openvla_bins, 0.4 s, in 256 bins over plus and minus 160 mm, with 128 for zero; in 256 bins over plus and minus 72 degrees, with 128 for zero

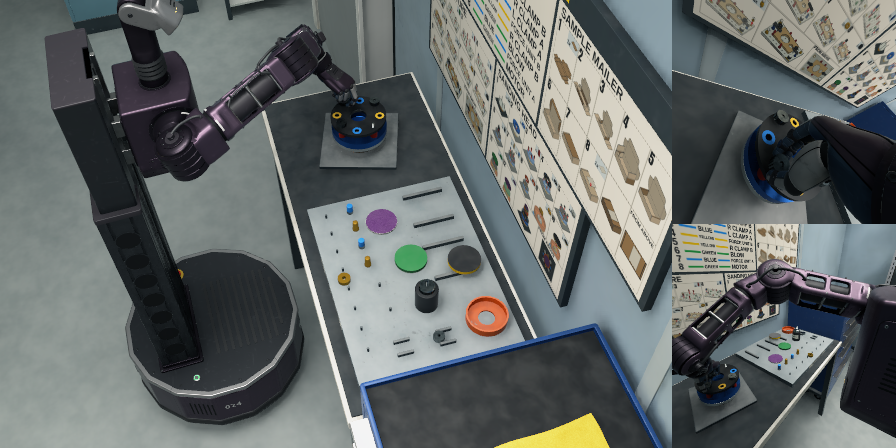R 21 -321 2125, 7 61 79, 89 32 -33, 17, tips 15 23 104, 21 52 106, 6 54 105, -8 35 47, -18 35 43. Base. Camera 1577, -7 -62 -78

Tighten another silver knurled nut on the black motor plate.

128 128 128 128 128 128 71 128 112 133 130 139 131 129 139 132 128 127 128 128 128 128 128 128 128
